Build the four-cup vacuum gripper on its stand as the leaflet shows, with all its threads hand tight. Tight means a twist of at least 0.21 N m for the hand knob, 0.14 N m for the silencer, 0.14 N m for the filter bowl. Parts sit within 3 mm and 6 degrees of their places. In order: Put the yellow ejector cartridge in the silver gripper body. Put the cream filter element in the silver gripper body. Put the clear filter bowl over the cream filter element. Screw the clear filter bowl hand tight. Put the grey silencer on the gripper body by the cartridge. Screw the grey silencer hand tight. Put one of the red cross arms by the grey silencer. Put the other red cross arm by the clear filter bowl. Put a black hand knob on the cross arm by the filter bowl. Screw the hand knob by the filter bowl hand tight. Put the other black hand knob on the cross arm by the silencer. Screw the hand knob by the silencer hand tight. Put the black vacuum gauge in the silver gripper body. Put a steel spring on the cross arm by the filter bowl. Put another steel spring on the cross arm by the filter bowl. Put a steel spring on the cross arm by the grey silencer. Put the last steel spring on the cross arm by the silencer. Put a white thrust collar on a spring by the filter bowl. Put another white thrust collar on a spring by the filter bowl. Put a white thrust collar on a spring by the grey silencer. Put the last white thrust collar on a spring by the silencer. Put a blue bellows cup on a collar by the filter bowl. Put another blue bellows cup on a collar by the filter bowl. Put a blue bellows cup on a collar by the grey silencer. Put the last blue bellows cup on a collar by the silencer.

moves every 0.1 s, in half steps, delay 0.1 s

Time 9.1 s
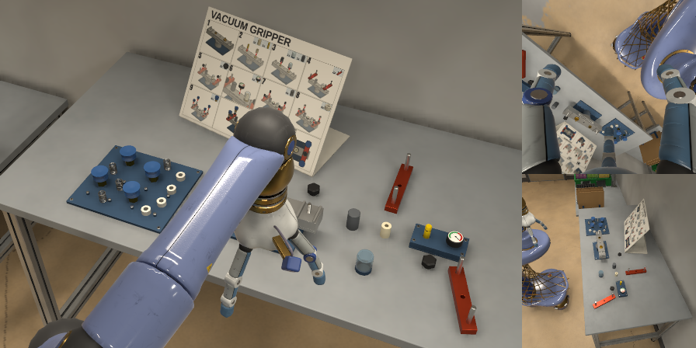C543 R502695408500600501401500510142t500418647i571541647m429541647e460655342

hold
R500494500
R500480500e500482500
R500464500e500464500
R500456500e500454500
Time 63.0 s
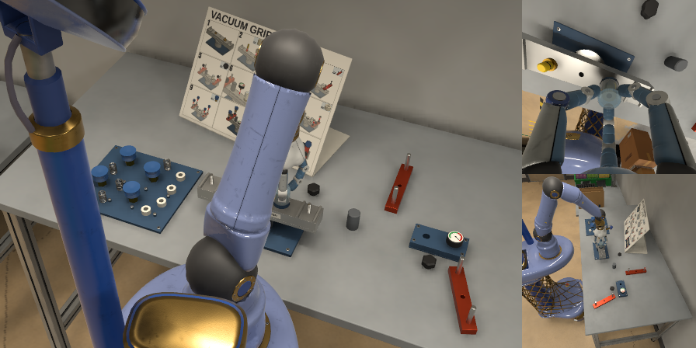C543 R514753507499600499583500444029t500477646i520512646m481510646e511634450

R500498500499552498500t500508497i490495496
hold
R502498499500504500500
hold
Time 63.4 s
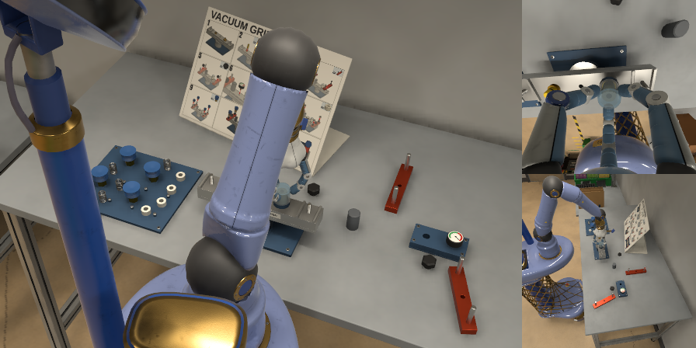C543 R513753508500600499556500417029t500477646i520511646m481510646e510634450

R500500500t500506498i492496497m509496497
Rt500502499i497498499m503498499
Rt500499500i501500500m499500500
Rt500499500i501501500m499501500
Rt500498500i502501500m499501500
Rt500498500i502501500m498501500
Rt500496500i503502500m497502500
Rt500498500
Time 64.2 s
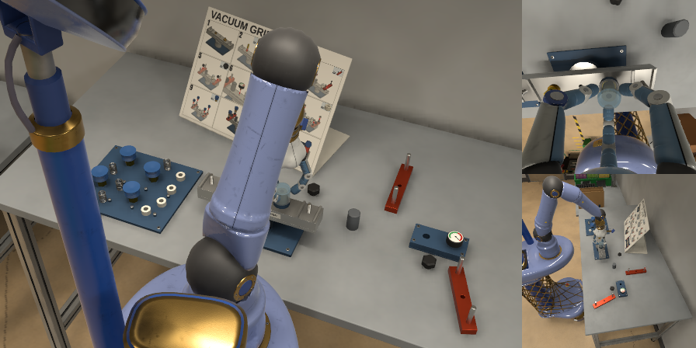C543 R513753508500600499556500417035t500474646i523513646m478512647e510634450

Rt500498500m497502500
Ri501501500m498502500
hold
Rt500499501
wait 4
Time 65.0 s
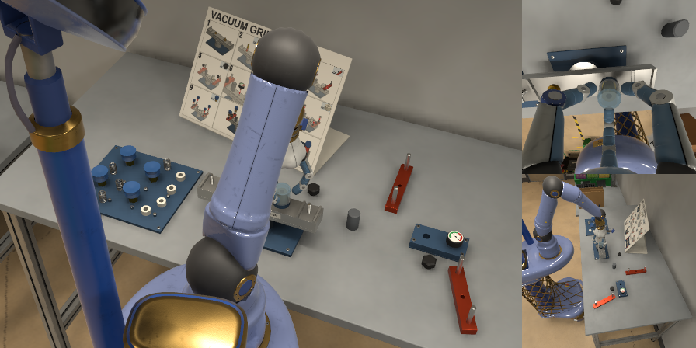C543 R513753508500600499556500417042t500471647i525514647m475514647e510634450

hold
R500500500500488500500
R500500500500464500500
R502500499500444500500
R502498499500436500500
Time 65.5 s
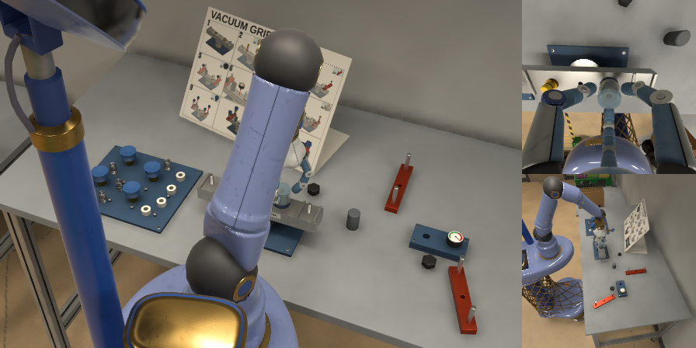C543 R513753508500600499569500428042t500471647i525514647m475514647e511634450

R500498500500436500500
R500500500500438500500
R500500500500438500500
R500500500500438500500
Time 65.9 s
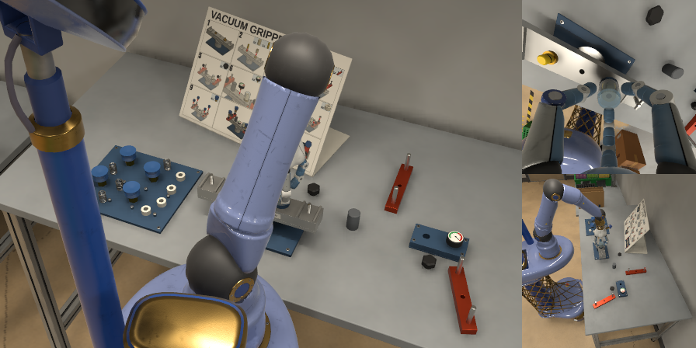C543 R514753507500600499594499467042t500471647i525514647m475514647e515635449

R499500498500438500500
R500500500498436501500
R500500500498436501500
R500500500500438500500
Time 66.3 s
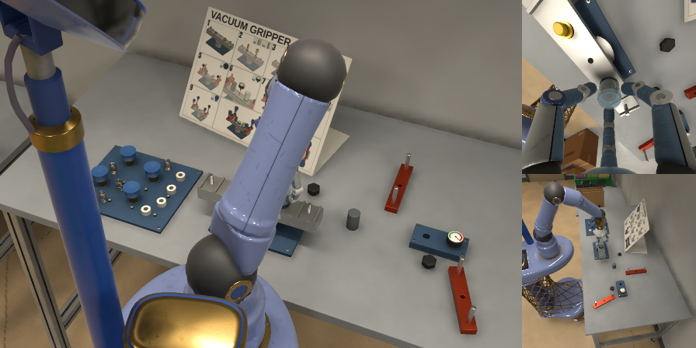C543 R515753508501600499599499513042t500471647i525514647m475514647e519636448

R500500500500438500500
R502500499500438500500
R502500501500438500500
R500500500500436500500
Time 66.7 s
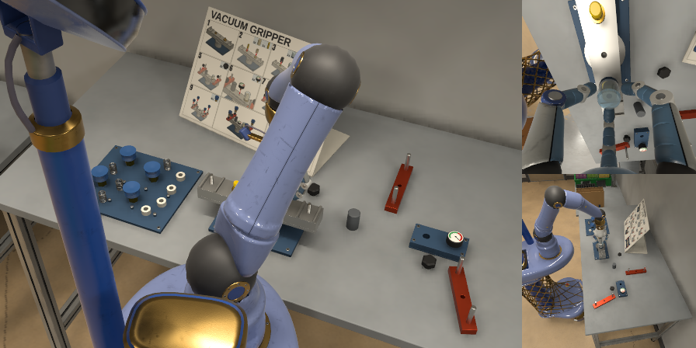C543 R515753508501600500583499556042t500471647i525514647m475514647e524638447

R500500500498436501500
R500500500498438501500
R500500500500438500500
R500500500500438500500
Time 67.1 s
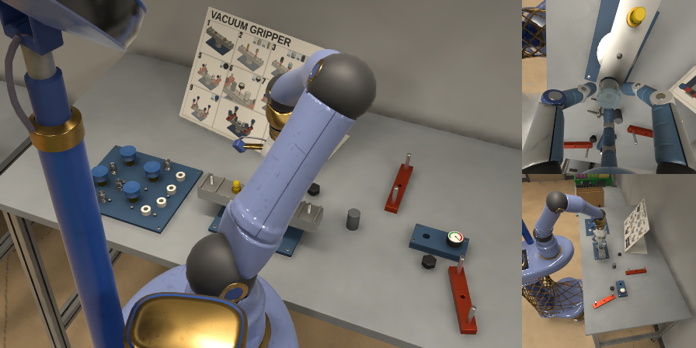C543 R515753509501600499549500587042t500471647i525514647m475514647e530641446

R500500500500438500500
R500500500500438500500
R499500498500436500500
R499500498498438501500
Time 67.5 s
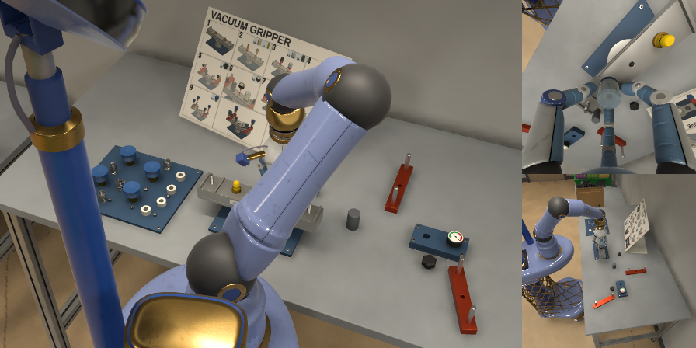C543 R515753510501600500505500600042t500471647i525514647m475514647e535645445

R500500500498438501500
R500500500500438500500
R500500500500438500500
R498498501500448500500
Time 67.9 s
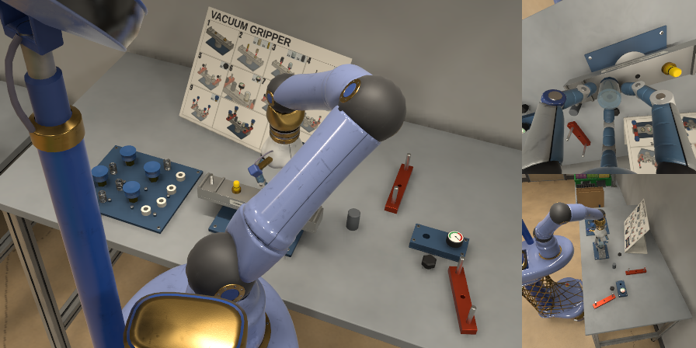C543 R515753510501600500459500591042t500471647i525514647m475514647e541649444

R499500502500474500500
R500500500
R499500498500500500500
hold
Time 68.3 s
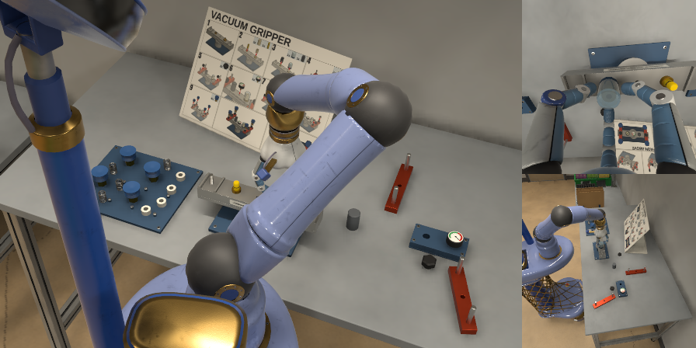C543 R514753510501600500444500583042t500471647i525514647m475514647e544651444

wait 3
Rt500506500i496498500m505497500
hold
Rt500506500i496498500
Rt500506500i496498500m505497500
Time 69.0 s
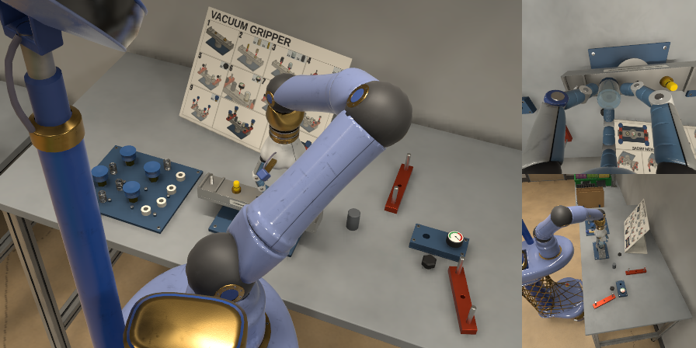C543 R514753510501600500444500583035t500475647i523513647m478513647e544651444

Rt500501499i496498500m501500499
Rt500500499i496497500
Rt500505498i497498499m505497498
Rt500509498i493496497m509494497
Rt500510497i493496496m510494496
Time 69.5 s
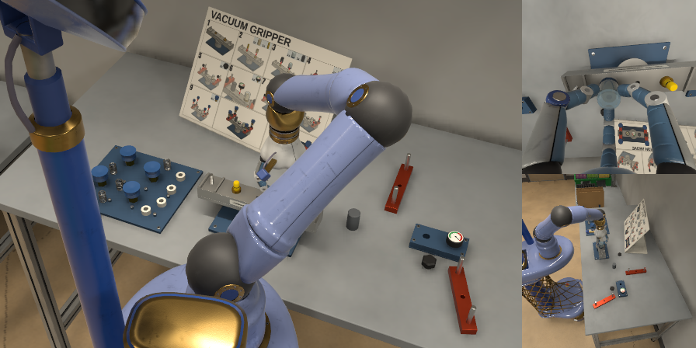C543 R514753510501600500444500583031t500476647i520511647m479512647e544651444

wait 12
R500500500
hold
hold
R500500500500514500500
R500500500500544500500
R500500500500566500500
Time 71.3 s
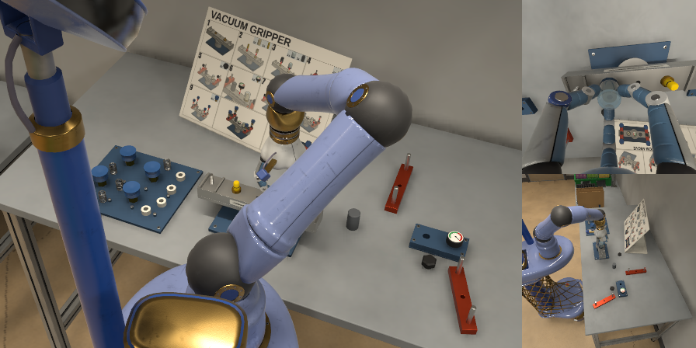C543 R515753510501600500447500585029t500477647i520511646m480512647e543651444

R498498501500574500500i491496496m509493496
R498498501500576500500t500509497i490496496m510492496
R500500500500578500500t500510496i489495495m511491495
R500500500502578499500t500511496i488495495
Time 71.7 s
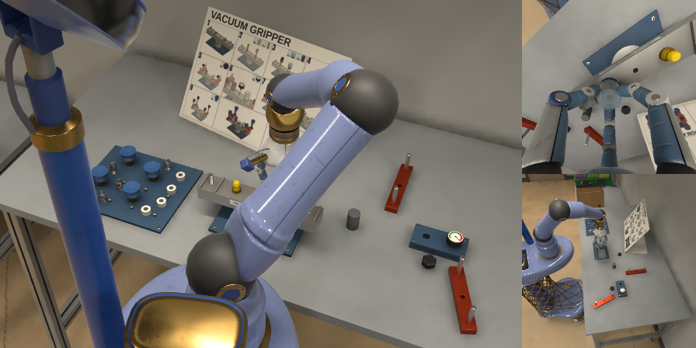C543 R515753510501600500496500600029t500478647i520511646m480513647e537646445

R500498500502576499500
R501498502500576500500
R501498502500576500500
R500498500502576499500
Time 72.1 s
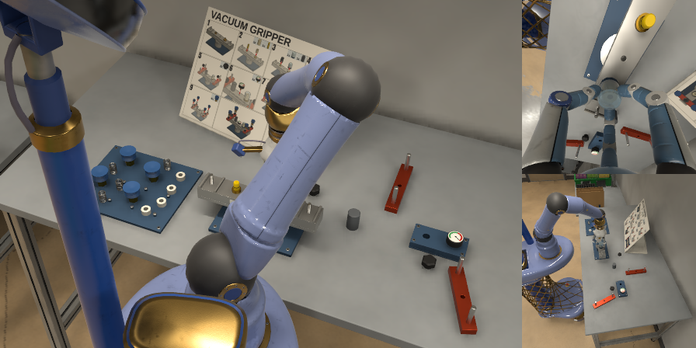C543 R515753509501600499551500586029t500478647i520511646m481512647e531642446

R500500500502578499500
R500500500500578500500
R500498500500576500500
R500498500500576500500
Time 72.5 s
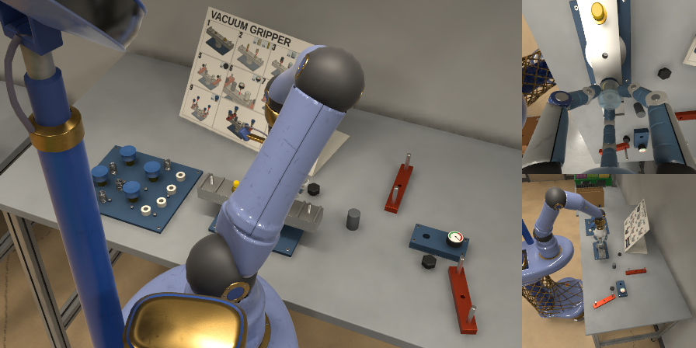C543 R515753508501600499589500545029t500478647i520511646m480512647e525639447

R500498500502576499500
R500498500502576499500
R500498500500578500500
R500500500500578500500
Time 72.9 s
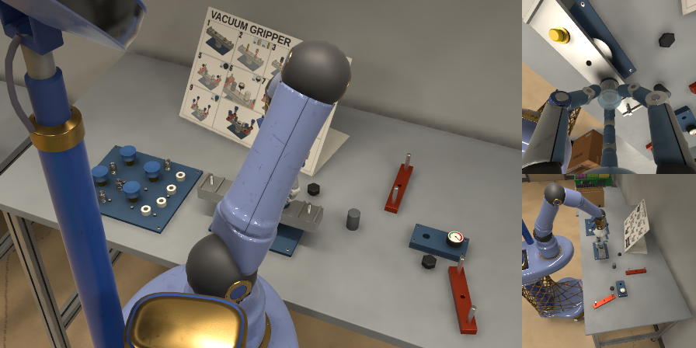C543 R514753508500600499600500491029t500478647i520511646m480512647e520637448

R500500500500576500500
R500498500499576498500
R502498499499562498500t500510496i488495495m511490494
R499498498502534499500
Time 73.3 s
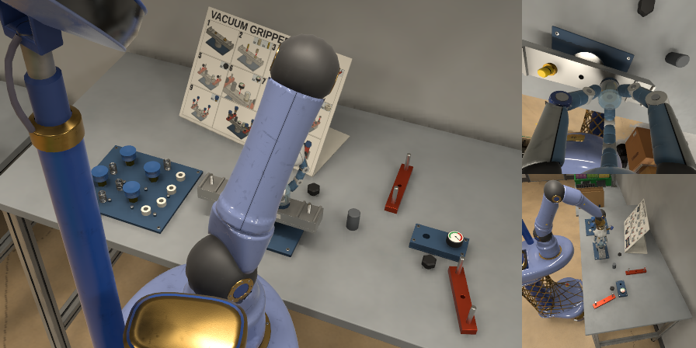C543 R513753508500600499580500439029t500478647i520511646m481513647e516636449

R499498498t500509496i490496496m509491495
R499498498500500500500t500508497i491497497m508492496
Rt500509497i489496496m509491496
Rt500510496i488496495m510491495
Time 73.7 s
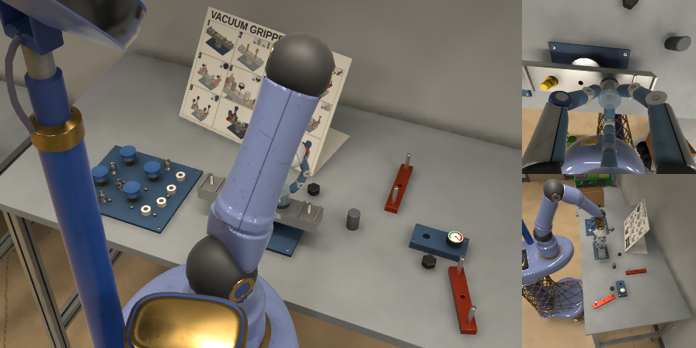C543 R513753508500600500569500428029t500478647i520511646m480512647e515635449

Rt500506498i493498497m506495497e522508496
Rt500501500i499500500m501500500
Rt500499500i501500500m499500500
Rt500498500i502501500m499501500
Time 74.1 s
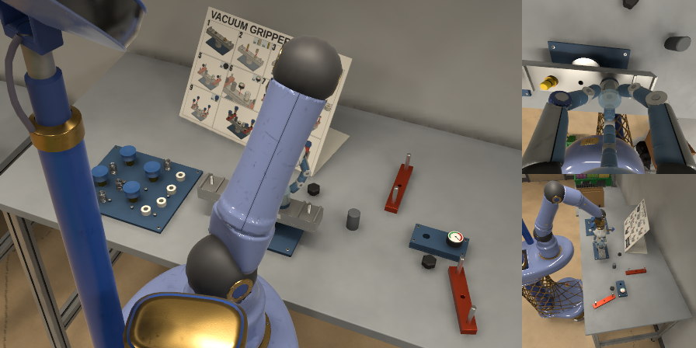C543 R513753508500600500570500428030t500477647i520512647m480512647e518636449

R500500500t500498499m498501499
Rt500497500i502501500m497501500
Rt500495500i504503500m496502500
Ri503502500
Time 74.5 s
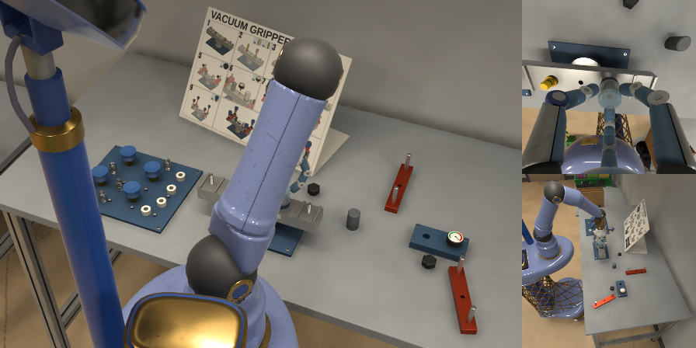C543 R513753508500600499570500428036t500474647i523513647m478514647e518636449

hold
hold
Rm499500500
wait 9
Rt500507500i495497500m505497500
hold
Rt500507500m505497500
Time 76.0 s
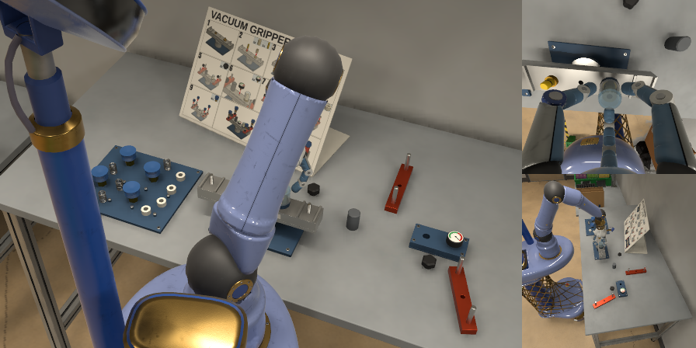C543 R513753508500600499570500428041t500472647i525514647m475515647e518636449

Rt500507500i495497500m505497500
Rt500502499i499500500m505497500
Rt500505498i496498498m504497498
Rt500508496i492495496m508495496
Ri491495496
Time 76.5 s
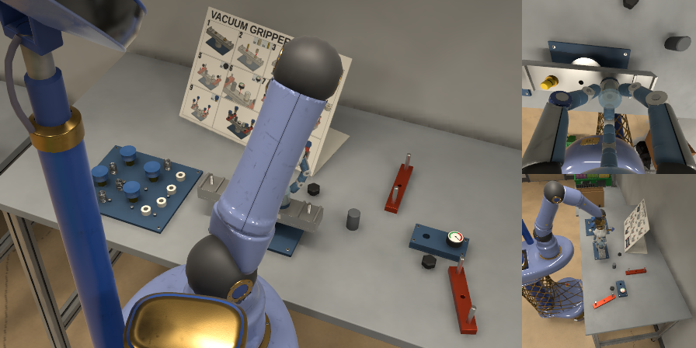C543 R513753508500600499570500428030t500478647i521512647m480512647e518636449

Rm508495496
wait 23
Rt500504498i495497498m504497498
Rt500501500i499500500m501500500
Rt500499500i501500500m499500500
Rt500499500i502501500m499501500
R500500500t500498500i502501500m498501500
Rt500497500i502502500m498502500
Rt500497500m497502500
Rt500497500i501501500m499501500
hold
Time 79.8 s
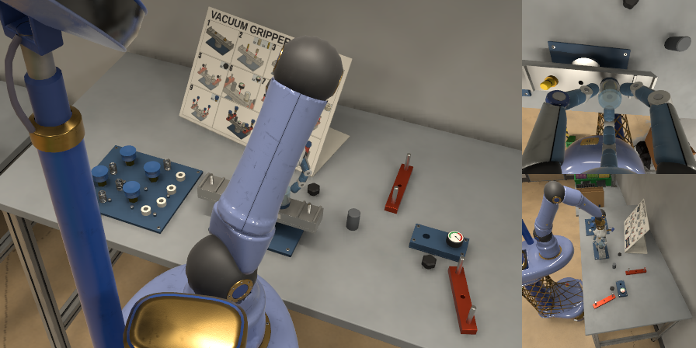C543 R513753508500600499570500428038t500473647i524514647m476514647e518636449

Rt500500499
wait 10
R500500500500488500500
R500500500500464500500
R500500500500444500500
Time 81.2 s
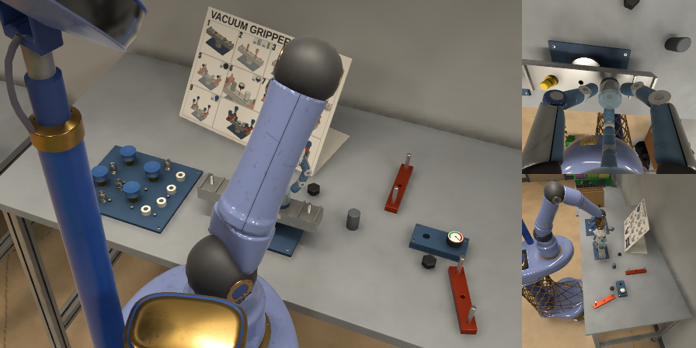C543 R513753508500600499572500431038t500473646i524514647m476514647e518636449

R500500500500438500500
R500500500500438500500
R500500500500436500500
R500500500498436501500
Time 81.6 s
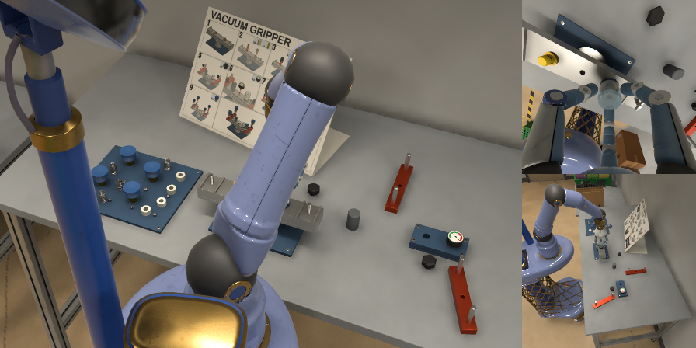C543 R514753508500600499594500467038t500473646i524514647m476514647e522638448

R500500500498438501500
R500498500500438500500
R500500500500438500500
R500500500500438500500
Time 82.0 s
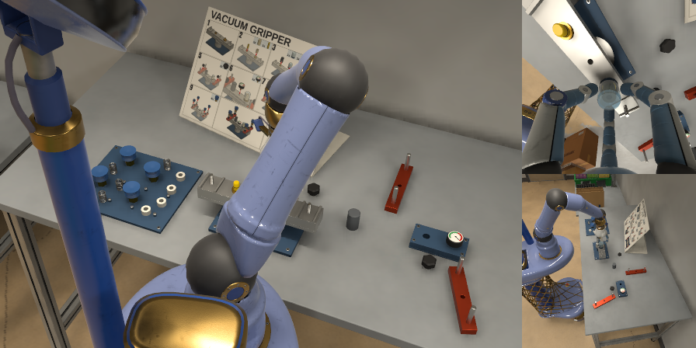C543 R514753508501600499599500513038t500473646i524514647m476514647e528640447

R500500500498438501500
R500500500498436501500
R500500500501436502500
R500500500501438502500
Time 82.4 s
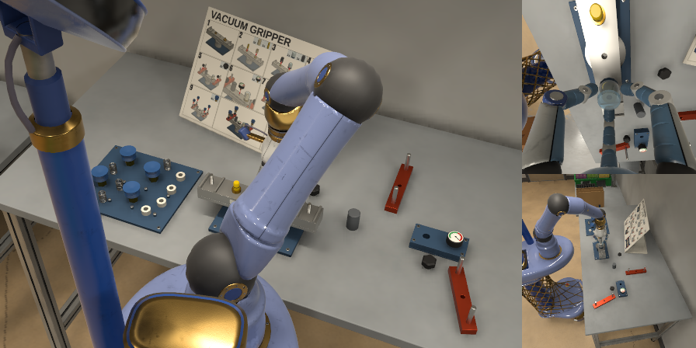C543 R515753509501600499583500556038t500473646i524514647m476514647e533644446

R500500500500438500500
R500500500500438500500
R500500500500438500500
R500500500500436500500
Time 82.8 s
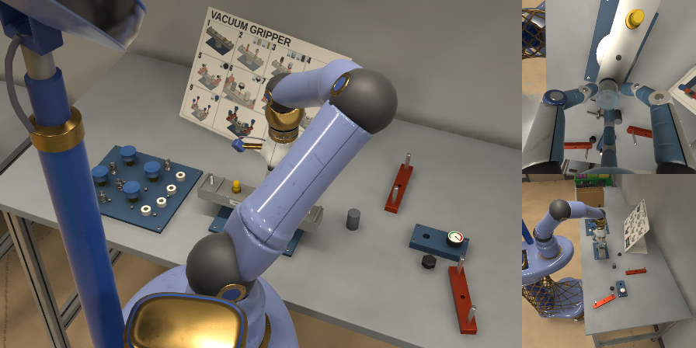C543 R515753509501600499549500587038t500473646i524514647m476514647e539647445

R500500500498436501500
R500500500498438501500
R500500500500438500500
R500500500500438500500
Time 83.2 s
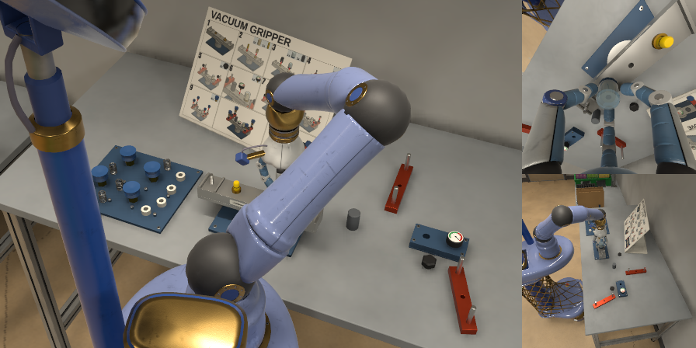C543 R515753510501600499505501600038t500473646i524514647m476514647e544652445

R500500500499438498500
R500500500500436500500
R500500500500438500500
R500500500500438500500
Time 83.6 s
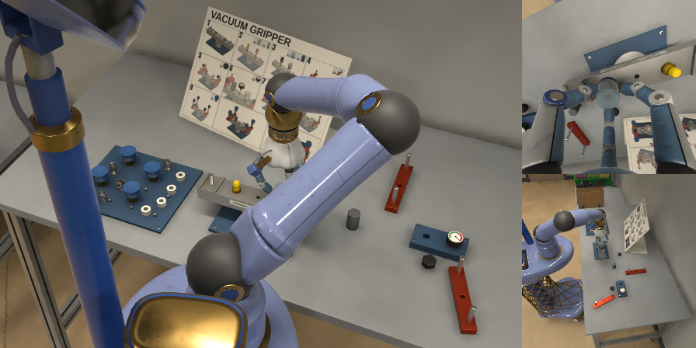C543 R514753511501600500459501591038t500473646i524514647m476514647e548656444

R498500501500448500500
R500500500
R502500499500494500500
hold
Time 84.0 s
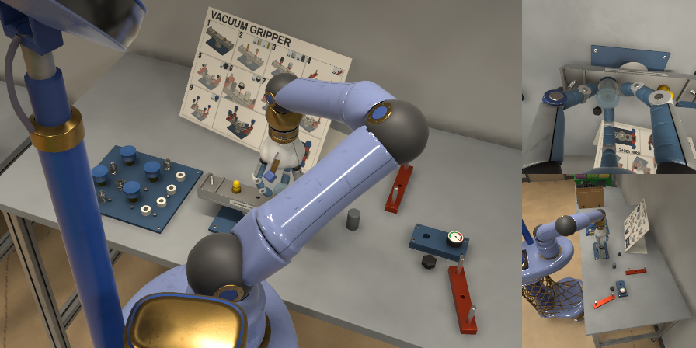C543 R514753511501600500431501572039t500473647i524514647m476514647e551660444

hold
R498498499
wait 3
Rt500505500i495497500m505497500
hold
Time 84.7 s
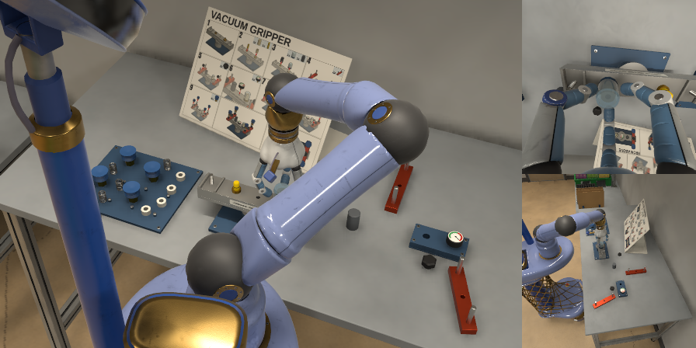C543 R514753511501600500431501572039t500473647i524514647m476514647e551660444

Rt500499500i495497500m505497500
Rt500499499i495497499m501499499
Rt500502499i498499499m503498499
Rt500507498i494497497m507496497
Rt500509498i492495496m510494496
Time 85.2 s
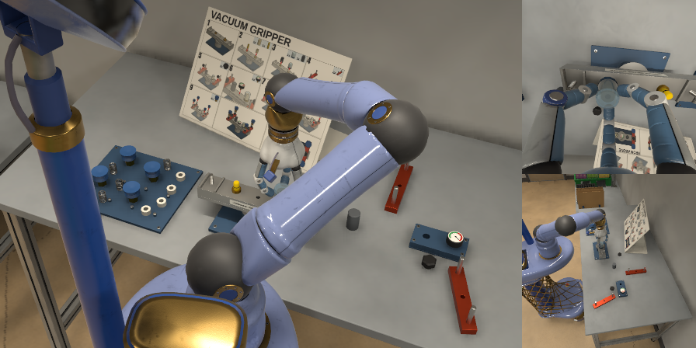C543 R514753511501600500431501572031t500474647i519511647m480512647e551660444

hold
hold
hold
R500500500
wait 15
R500500500500504500500
R500500500500516500500
R500500500500528500500
R500500500500532500500
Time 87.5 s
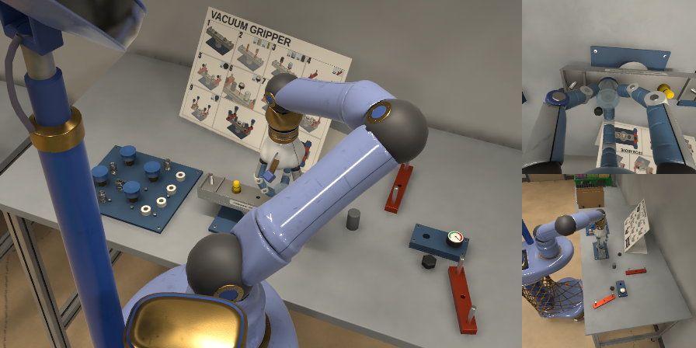C543 R514753511501600500434501575030t500475647i519510646m481512647e551659444

R500500500500532500500
R500500500500532500500
R500500500500532500500i491497497m508493496
R500500500500530500500
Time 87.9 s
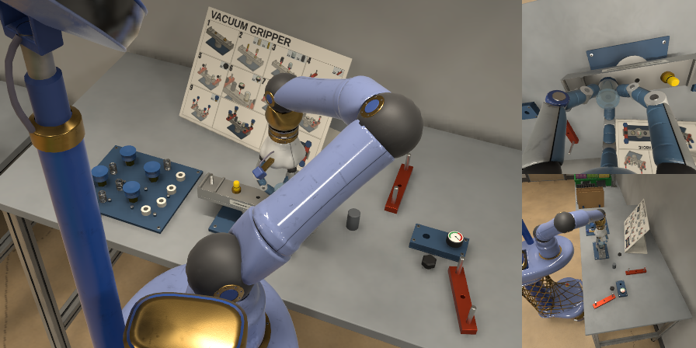C543 R514753511501600500454501589029t500475647i519510646m481512647e548656444

R500500500500530500500
R500500500500532500500
R500500500500532500500
R500500500500532500500
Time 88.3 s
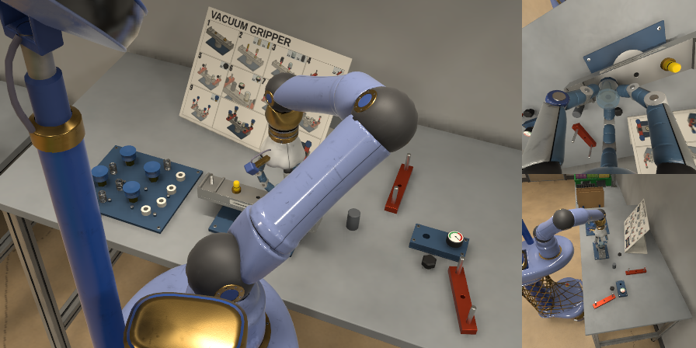C543 R515753510501600499475501597029t500475647i519511647m481512647e546654445

R500500500500532500500
R500500500500532500500
R499500498500532500500
R499500498500530500500
